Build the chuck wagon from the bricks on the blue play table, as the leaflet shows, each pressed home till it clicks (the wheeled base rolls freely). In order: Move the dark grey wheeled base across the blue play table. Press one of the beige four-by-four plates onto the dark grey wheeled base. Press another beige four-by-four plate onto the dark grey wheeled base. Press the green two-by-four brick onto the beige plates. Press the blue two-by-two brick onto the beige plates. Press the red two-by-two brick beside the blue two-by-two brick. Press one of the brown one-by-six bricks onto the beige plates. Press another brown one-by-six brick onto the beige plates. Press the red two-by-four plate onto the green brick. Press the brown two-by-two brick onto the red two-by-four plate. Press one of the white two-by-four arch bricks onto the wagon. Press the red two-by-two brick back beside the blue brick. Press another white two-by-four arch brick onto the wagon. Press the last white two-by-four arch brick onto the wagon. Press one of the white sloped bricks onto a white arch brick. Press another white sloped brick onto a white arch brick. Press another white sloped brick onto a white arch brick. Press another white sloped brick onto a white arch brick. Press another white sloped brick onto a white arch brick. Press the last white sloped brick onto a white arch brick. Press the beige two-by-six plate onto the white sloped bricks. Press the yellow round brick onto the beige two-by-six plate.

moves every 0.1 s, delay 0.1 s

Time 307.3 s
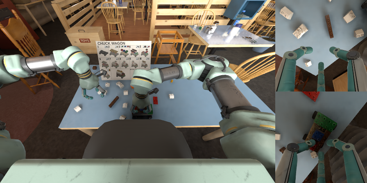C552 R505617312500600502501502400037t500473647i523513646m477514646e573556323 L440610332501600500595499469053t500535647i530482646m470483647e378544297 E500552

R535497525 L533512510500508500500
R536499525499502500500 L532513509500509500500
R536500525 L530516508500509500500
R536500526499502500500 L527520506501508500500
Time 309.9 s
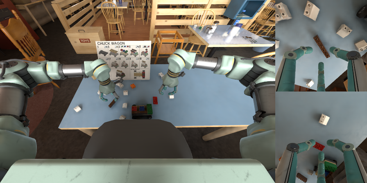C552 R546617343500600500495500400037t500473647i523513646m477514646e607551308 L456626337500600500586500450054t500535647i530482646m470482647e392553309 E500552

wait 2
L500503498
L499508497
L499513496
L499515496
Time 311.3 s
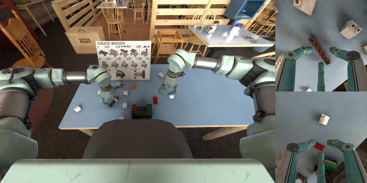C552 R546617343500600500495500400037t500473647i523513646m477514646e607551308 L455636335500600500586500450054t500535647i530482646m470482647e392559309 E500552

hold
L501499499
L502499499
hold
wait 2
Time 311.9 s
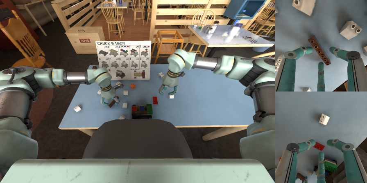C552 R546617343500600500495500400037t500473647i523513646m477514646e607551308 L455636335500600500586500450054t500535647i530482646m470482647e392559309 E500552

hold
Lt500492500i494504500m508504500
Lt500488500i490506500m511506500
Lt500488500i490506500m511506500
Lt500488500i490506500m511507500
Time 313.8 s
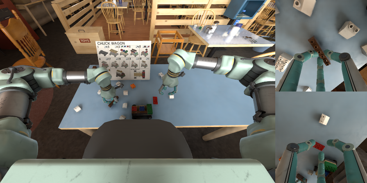C552 R546617343500600500495500400037t500473647i523513646m477514646e607551308 L455634335500600500586500450014t500517647i512491646m490491646e392559309 E500552

L501463500500514499500
L504459498500518500500
L512460496500521500500
L521466494500522500500
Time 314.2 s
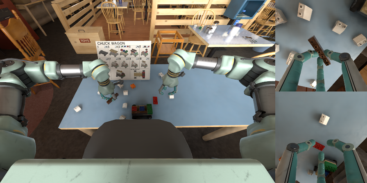C552 R546617343500600500495500400037t500473647i523513646m477514646e607551308 L456623335501600500578499438014t500517647i512491646m490491646e391552309 E500552

L531476492499523500500
L538486490499523499500
L542493489499523499500e533499519
L544497488499522499500
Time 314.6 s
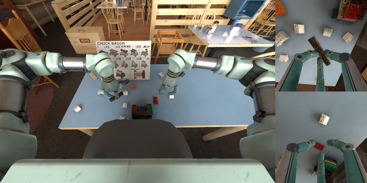C552 R546617343500600500495500400037t500473647i523513646m477514646e607551308 L465616333501600499561498420014t500517647i512491646m490491646e397545313 E500552

L544499487499522499500
L544498487500522499500
L545498487500523499500
L545498488500523499500
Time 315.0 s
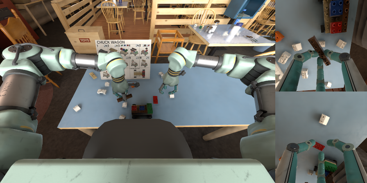C551 R545617345500600500495500400037t500473647i523513646m477514646e606551310 L478616331502600498540497408014t500517647i511491646m490491646e407545320 E500552

L545499488500523500500
L543500489500522500500
L538506489500521500500
L530511491499518499500
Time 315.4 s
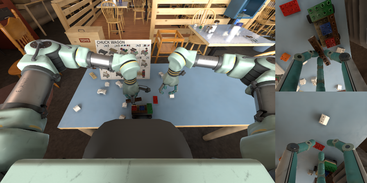C551 R545617345500600500495500400037t500473647i523513646m477514646e606551310 L492616328501600497516497401014t500517647i511491646m490491646e420544325 E500552

L519516493499512499500
L510516496
L503512497
L501506498
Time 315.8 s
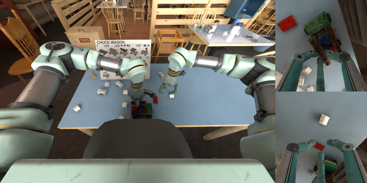C551 R545617345500600500495500400037t500473647i523513646m477514646e605551310 L498621326501600496503496400014t500517647i511491646m490491646e428547327 E500552

R499498499
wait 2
L499500499
L499502499
L499503499
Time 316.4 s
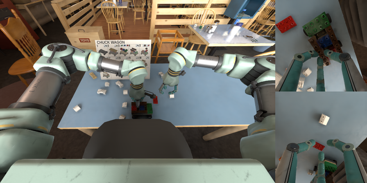C551 R545617345500600500495500400037t500473647i523513646m477514646e606551310 L498622326501600496503496400014t500517647i511491646m490491646e429548327 E500552

L499504499
L499503499500501500500
L500503499
hold
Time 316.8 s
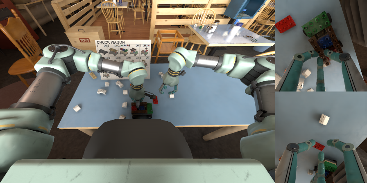C551 R545617345500600500495500400037t500473647i523513646m477514646e606551310 L498623326501600496502496400014t500517647i511491646m490491646e429549327 E500552

hold
L499500499
hold
hold
hold
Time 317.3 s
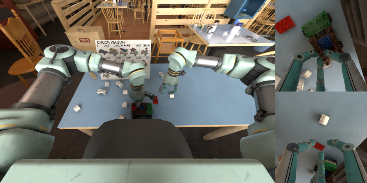C551 R545617345500600500495500400037t500473647i523513646m477514646e606551310 L498624326501600496502496400014t500517647i511491646m490491646e429549327 E500552

hold
hold
L498499499
Li496506497m503506498
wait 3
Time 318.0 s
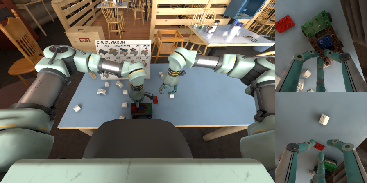C551 R545617345500600500495500400037t500473647i523513646m477514646e606551310 L498624326501600496502496400014t500517647i511491646m490491646e429549327 E500552

hold
hold
L500499498501499500500
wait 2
L500500498500499500500
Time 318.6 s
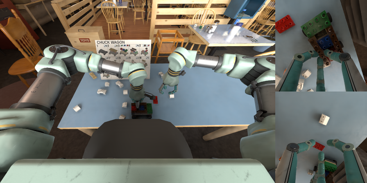C551 R545617345500600500495500400037t500473647i523513646m477514646e606551310 L498624326501600497502497400014t500517647i511491646m490491646e429549327 E500552

hold
hold
L499500499
hold
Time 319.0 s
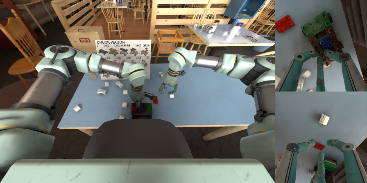C551 R545617345500600500495500400037t500473647i523513646m477514646e606551310 L498624325501600497503497400014t500517647i511491646m490491646e429550327 E500552

hold
hold
L499500499
hold
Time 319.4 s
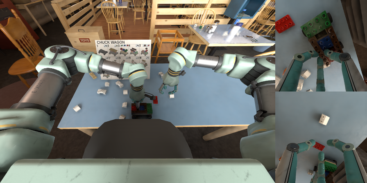C551 R545617345500600500495500400037t500473647i523513646m477514646e606551310 L498625325501600497503497400014t500517647i511491646m490491646e429550327 E500552

L500500499
L500500499
hold
L500500499i497505497m502507497
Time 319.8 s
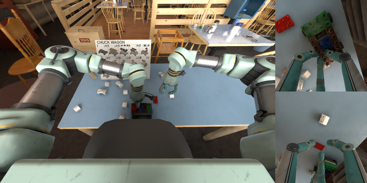C551 R545617345500600500495500400037t500473647i523513646m477514646e606551310 L498625325501600497503497400014t500517647i511491646m490491646e429550327 E500552

hold
L500500499
L500500499
hold
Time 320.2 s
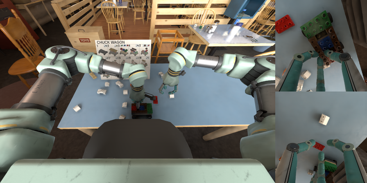C551 R545617345500600500495500400037t500473647i523513646m477514646e606551310 L498625326501600497503497400014t500517647i511491645m490491646e429550327 E500552

L499500499
L499500499
hold
hold
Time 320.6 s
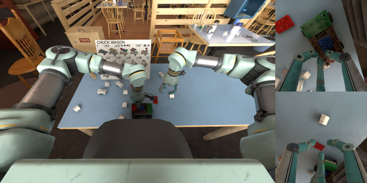C551 R545617345500600500495500400037t500473647i523513646m477514646e606551310 L498626326501600497503497400014t500517647i511491645m490491645e429550327 E500552

L499501499
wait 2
L499502499i498505499m502507498
L499503499t500487494i492509495m508511494
L499504499t500481491i485513490m515515489
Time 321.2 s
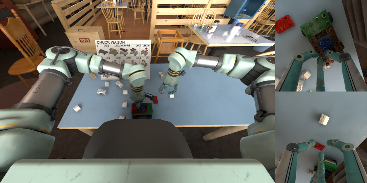C551 R545617345500600500495500400037t500473647i523513646m477514646e606551310 L498626326501600497503497400013t500517647i511491645m490491645e429550327 E500552

L499504499t500479489i482515487m518517487
L499505499i485515488m515517487
L499506499i489514490m512516489
R499499499 L499507499t500481490i491514491m510516490
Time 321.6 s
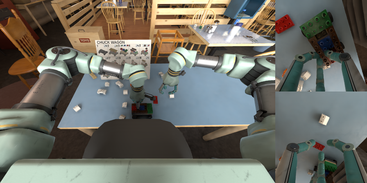C551 R545617345500600500495500400037t500473647i523513646m477514646e606551310 L498626326501600497503497400009t500517647i507491644m494491644e429551327 E500552

L499507499i491514492m510516491
L499507499i492514492m509516491
L499508498
L499509498i492515492
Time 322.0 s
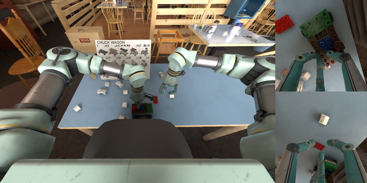C551 R545617345500600500495500400037t500473647i523513646m477514646e605551310 L499627326501600497503497400009t500517647i507492644m494492644e430551327 E500552

L498510499i487512490m514513488
Lt500480490m515514488
Li486513489
Lt500480490m516515487
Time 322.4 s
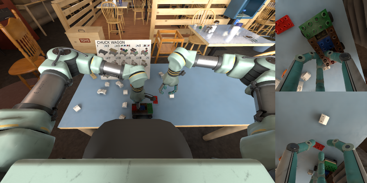C551 R545617345500600500495500400037t500473647i523513646m477514646e605551310 L499627326502600497503497400009t500516646i506491643m495491644e430552328 E500552

Li486514488
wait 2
L498510500t500479490i485514488
L498511500m516516486
Lt500479489
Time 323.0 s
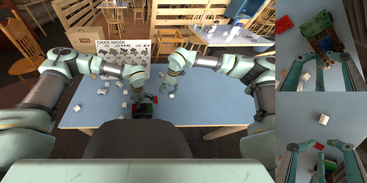C551 R545617345500600500495500400037t500473647i523513646m477514646e605551311 L499627326502600496503496400009t500516646i506491643m495491644e430552328 E500552

L498512499
L498513499
L497514499m517516486
Lt500479489i484515487
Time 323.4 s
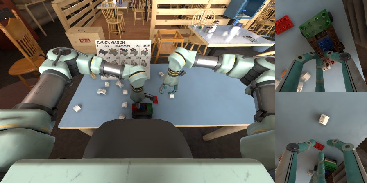C551 R545617345500600500495500400037t500473647i523513646m477514646e605551311 L499627326502600496503496400009t500516645i506490643m495490644e430552328 E500552

Lm517517485
L497513500t500479489i484516486m518518484
Lt500478489i483516486
hold
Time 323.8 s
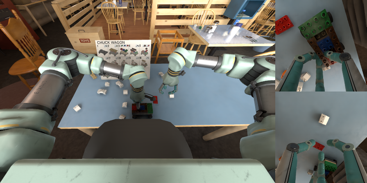C551 R545617345500600500495500400037t500473647i523513646m477514646e605551311 L499627326502600496503496400009t500515645i506490643m495490644e430552328 E500552

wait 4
L497510500t500482492i488514490m514515489
L497508500t500485494i491512493m510513492
L497506500t500487495i494510495m508512494
L498504500t500489496i495509496m506510495
L498501500t500490496i497508497m505509496
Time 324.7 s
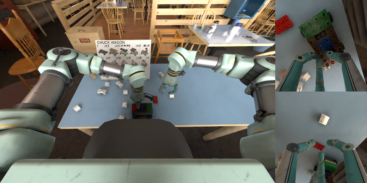C551 R545617345500600500495500400037t500473647i523513646m477514646e605551311 L499627326502600496503496400009t500515646i506490643m495490644e429552328 E500552

L498500500t500490497i498507498m504509497
L499500500t500491497m503508497
Li498506498
Li499506498m502507497
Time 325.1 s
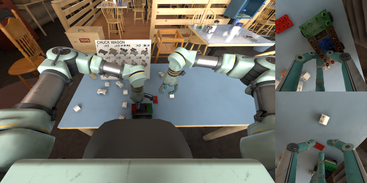C551 R545617345500600500495500400037t500473647i523513646m477514646e605551310 L498627326501600496503496400010t500517647i507491644m494491645e429551327 E500552

hold
hold
L499499499500500500500m502507498
hold
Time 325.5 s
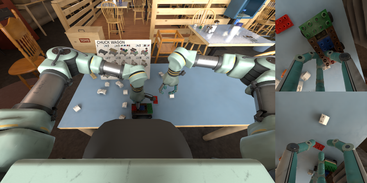C551 R545617345500600500495500400037t500473647i523513646m477514646e605551310 L498627326501600496503496400010t500517647i507491644m494491644e430551327 E500552

hold
hold
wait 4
Lt500493497i499504499m502505498
Lt500498500i500501500m500501500
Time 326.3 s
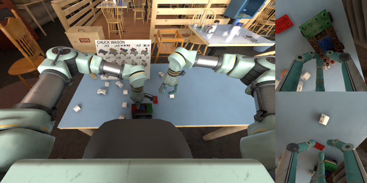C551 R545617345500600500495500400037t500473647i523513646m477514646e606551310 L498627325501600496503496400011t500517647i507490644m494490645e430551327 E500552

Lt500501500i501500500m499500500
L499499499t500502500i502499500m498499500
Lt500503500i503499500m497499500
Lt500504500i505498500m495498500
Lt500509499i511497501m487496501
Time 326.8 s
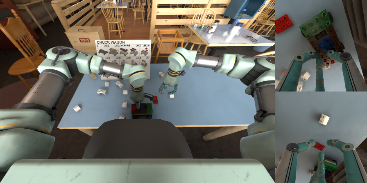C551 R545617345500600500495500400037t500473647i523513646m477514646e606551310 L498627326501600496503496400015t500519647i509489644m492489645e429551327 E500552

Lt500510499i511498502m488498501
Lt500504500
Li505500501m495500501
Lt500498500
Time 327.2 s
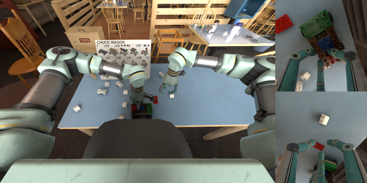C551 R545617345500600500495500400037t500473647i523513646m477514646e606551310 L498627325501600496503496400035t500528646i520487646m480487646e429551327 E500552

hold
Lt500499500
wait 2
L500498499
L499494499
L499489500
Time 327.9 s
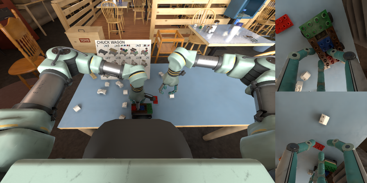C551 R545617345500600500495500400037t500473647i523513646m477514646e606551310 L498627325501600496503496400036t500526647i522487646m478487646e429551327 E500552

L499484500
L499482500
L500486499
hold
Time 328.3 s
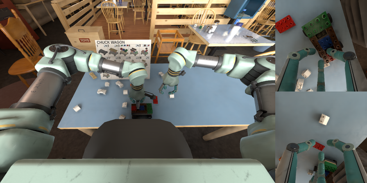C551 R545617345500600500495500400037t500473647i523513646m477514646e606551310 L498623326501600496503496400036t500526647i522487646m478487646e429548327 E500552

L499496499
hold
hold
L506499498501500500500t500496500i497502500m503502500
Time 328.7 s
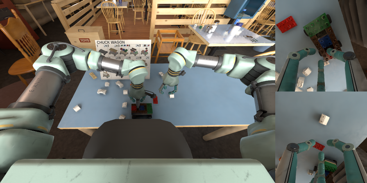C551 R545617345500600500495500400037t500473647i523513646m477514646e606551310 L498621326501600496503496400036t500526647i522487646m478487646e429547327 E500552

L513499497502500500500t500488500i491506500m510506500
L519498495503501501500t500488500i491506500m510506500
L521498494t500494500i491505500m509506500
L521498494502501501500t500495500i496502500m505503500
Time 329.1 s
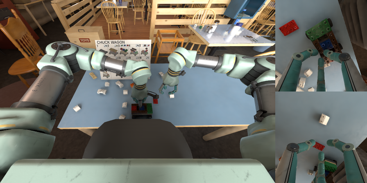C551 R545617345500600500495500400037t500473647i523513646m477514646e606551310 L502621325501600498503498400016t500515647i515492646m486492647e433547327 E500552

L520498494502501500500t500499500i499500500m501501500
L514498495502500500500t500494498i495503498m506503497
L508499497t500499500i498501500m501501500
L503499498t500497499i496502498m504503498
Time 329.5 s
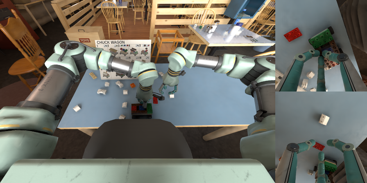C551 R545617345500600500495500400037t500473647i523513646m477514646e605551310 L508621324500600500502500400005t500511646i510494646m491495646e439546328 E500552

Lt500501501i500500501m498499501
hold
Li501499501
hold
L499502499
L499505499
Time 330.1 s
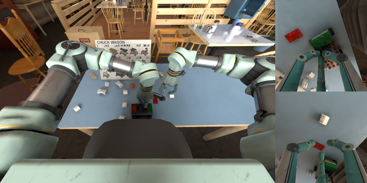C551 R545617345500600500495500400037t500473647i523513646m477514646e605551310 L509621323500600500502500400006t500511647i510494646m490494646e440546328 E500552

L499507499
L499508499
L499509499
Li501499501
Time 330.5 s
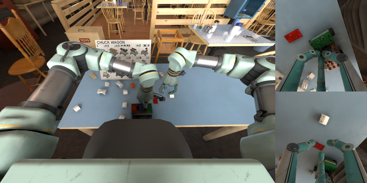C551 R545617345500600500495500400037t500473647i523513646m477514646e605551310 L509622324500600500502500400006t500511647i509495646m491495646e441547328 E500552

hold
L498508498i501499502m499499502
Li502498502m499498502
L497508498
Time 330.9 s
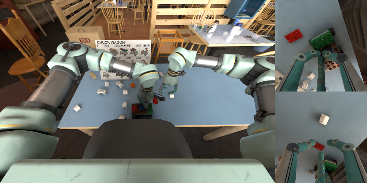C551 R545617345500600500495500400037t500473647i523513646m477514646e605551310 L509622324500600501502501400005t500511647i509495645m491495645e441547328 E500552

Li502498503m498498503
Li502497503m498497503
Lt500500499
hold
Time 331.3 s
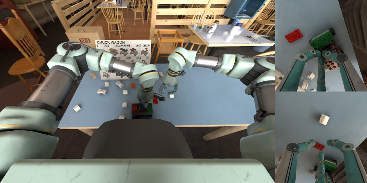C551 R545617345500600500495500400037t500473647i523513646m477514646e605551310 L509622324500600501502501400005t500511647i509496646m491496646e441547328 E500552

Li503497503
Li503496503m497496503
Lt500500501
hold
Li504496503m497495503
L498511498
L498512498i504495503m496495504
hold
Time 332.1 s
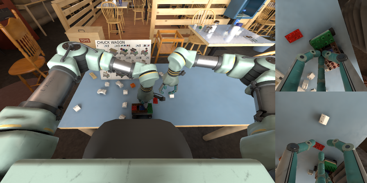C551 R545617345500600500495500400037t500473647i523513646m477514646e605551311 L509622324501600501502501400005t500511647i509495646m491495646e441547329 E500552

L497513498
Li505495504
Li505495503m495494504
Lt500500499
Li505494503
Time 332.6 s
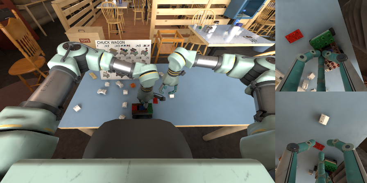C551 R545617345500600500495500400037t500473647i523513646m477514646e605551311 L509622324501600501502501400005t500511647i509495646m491495646e441547329 E500552

Li505494504
L497513498m494493505
Li506494504
hold
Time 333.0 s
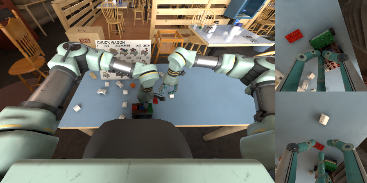C551 R545617345500600500495500400037t500473647i523513646m477514646e605551311 L509622325500600501502501400005t500512646i509495646m491495646e441547329 E500552

Li506493504
hold
Lt500500501m493492505
Li506493505
Li507493505
Lm493492506
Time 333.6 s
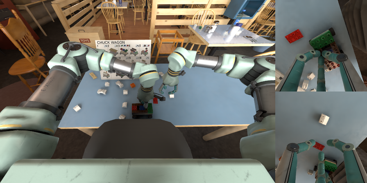C551 R545617345500600500495500400037t500473647i523513646m477514646e605551311 L509622324501600501502501400005t500511647i509495646m491495646e441547329 E500552

Li507493505m492492506
L496514499
hold
Li508492505
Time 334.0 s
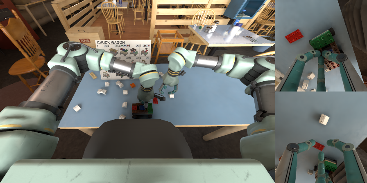C551 R545617345500600500495500400037t500473647i523513646m477514646e605551311 L509622325501600501502501400005t500511647i509495646m491495646e441547329 E500552

Lm491491506
hold
L499501500500500500500
L498504499499500500500t500501499m490491506
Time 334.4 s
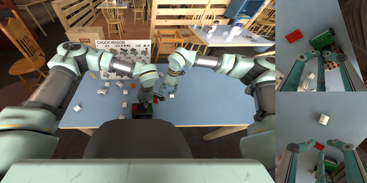C551 R545617345500600500495500400037t500473647i523513646m477514646e605551311 L509622325501600501502501400005t500511647i509495646m491495646e441547329 E500552

L497505499
L497503499i508493504
L497501499t500499500i508494503
L498501499500500501500m490492504
